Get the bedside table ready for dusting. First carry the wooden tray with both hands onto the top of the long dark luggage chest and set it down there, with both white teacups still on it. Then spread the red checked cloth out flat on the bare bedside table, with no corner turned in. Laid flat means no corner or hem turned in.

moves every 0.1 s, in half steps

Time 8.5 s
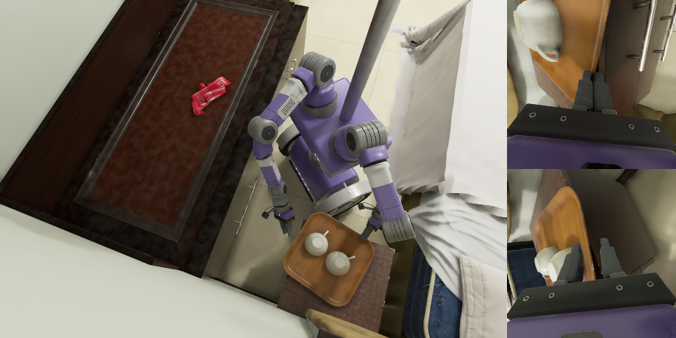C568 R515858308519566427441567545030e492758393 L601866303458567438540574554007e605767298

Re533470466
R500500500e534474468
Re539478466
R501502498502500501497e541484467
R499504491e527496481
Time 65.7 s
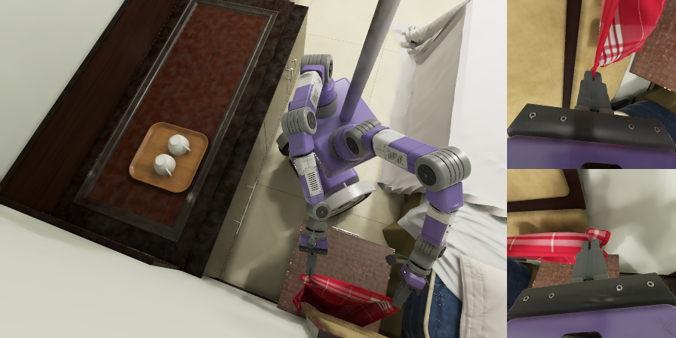C568 R530784264487550414401500515002e523720377 L598782239461554426520584550002e608687320

R523648567532488496500 L527644567511496494500
R523708556536488497500e504582478 L523704556514496493500e550620428
R529722574534488496500e504598480 L528718576514494493500e555648432
R537702597531488497500 L537702597511486494500e549654448
R538680605529488498500 L538684604510474496500e541652467
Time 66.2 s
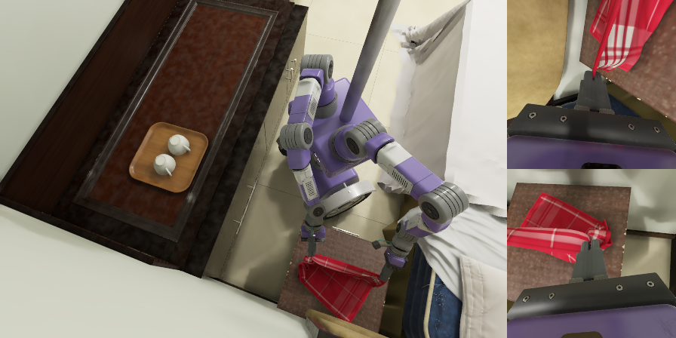C568 R538838285497574433400500504002e522738374 L606835259470564429519576561002e620718305

R536648598526488500500 L536656598510464497500
R529614578523488501500 L530624581510460497500
R521584556523488501500 L521594556510460497500
R514558536524488499500 L511566532510462497500
R506530517520492499500 L506540517508470497500e493534497
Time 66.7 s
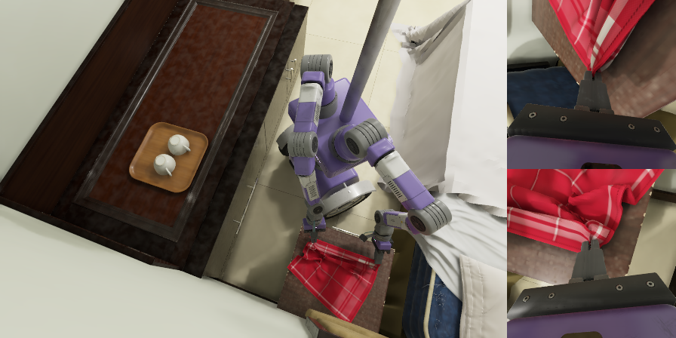C568 R544863301504587450400500493002e528750372 L612862276497571429498571571002e623747302

hold
L499502502502496501500
hold
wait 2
R500500500500500500528
hold
